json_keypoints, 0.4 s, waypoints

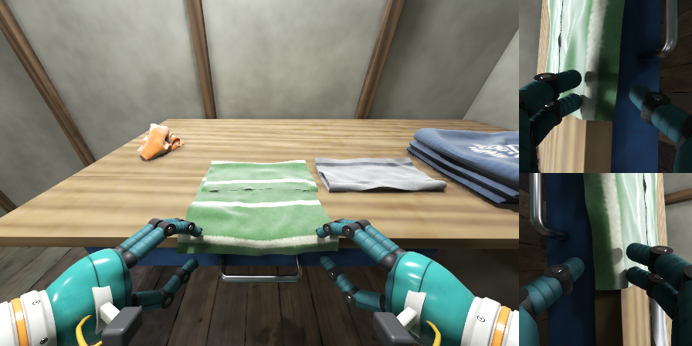R 370 -114 813, 78 50 -37, 43 0 90, 36, tips 0 -27 146, 12 26 147, -12 26 147. L 371 115 810, 76 -52 -40, -46 0 -89, 41, tips 0 30 146, 12 -28 147, -12 -28 147. Base. Head 0 32. Camera 198 0 1064, 85 0 -53, 0 -100 0
{"right": {"points": [275.6, -173.7, 857.3, 357.6, -113.8, 787.5, 381.4, -113.6, 838.1], "thumb": [0.0, -27.3, 145.9], "index": [11.5, 25.7, 146.9], "middle": [-11.5, 25.8, 146.7]}, "left": {"points": [279.7, 177.0, 857.5, 356.7, 115.3, 782.7, 384.9, 115.0, 836.7], "thumb": [0.0, 29.6, 145.6], "index": [11.5, -28.4, 146.7], "middle": [-11.5, -28.4, 146.7]}, "base": [0.0, 0.0, 0.000], "head": [-0.001, 0.560]}

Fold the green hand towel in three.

{"right": {"points": [288.3, -173.3, 859.6, 370.1, -113.4, 789.5, 394.1, -113.1, 840.3], "thumb": [0.0, -27.8, 145.9], "index": [11.5, 25.5, 146.8], "middle": [-11.5, 26.0, 146.6]}, "left": {"points": [293.3, 177.0, 858.7, 370.3, 115.3, 783.9, 398.6, 115.1, 838.1], "thumb": [0.0, 30.1, 145.6], "index": [11.5, -28.7, 146.7], "middle": [-11.5, -28.9, 146.7]}, "base": [-0.1, 0.4, 0.000]}
